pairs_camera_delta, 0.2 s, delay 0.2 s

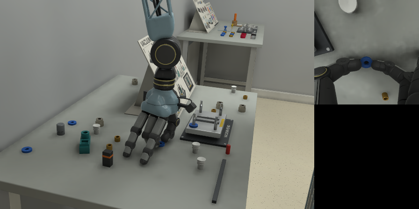R 9 116 1057, -5 94 35, -58 25 -78, 19, tips 0 -23 157, 30 118 163, 0 20 159, -30 116 164. Base. Camera 488, 5 -93 -35

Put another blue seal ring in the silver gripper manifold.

position x=+1 y=-16 z=-5 rotation rx=+0.3 ry=+0.2 rz=-0.2 grip=-15 thumb thumb_x=+0 thumb_y=+5 thumb_z=-1 index index_x=+0 index_y=-4 index_z=+2 middle middle_x=+0 middle_y=-7 middle_z=-3 ring ring_x=+0 ring_y=-2 ring_z=+1 | base forward=+0 left=+0 turn_left=+0.0
